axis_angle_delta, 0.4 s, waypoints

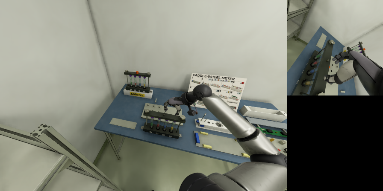R 394 -329 1085, 0 1 -100, 87 49 0, 48, tips 13 9 104, 20 70 105, 5 69 105, -8 34 55. Base. Head -24 40. Camera 127 -38 1509, 70 -31 -64, -41 -91 0

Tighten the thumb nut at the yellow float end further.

position: -3.7 -4.7 -0.3; rotation: -0.01 -0.01 1.00 29.5; gripper: 4.7; thumb: 0.0 0.0 0.0; index: 0.0 0.0 0.0; middle: 0.0 0.0 0.0; ring: 0.0 0.0 0.0
base: 0.0 0.0 0.0
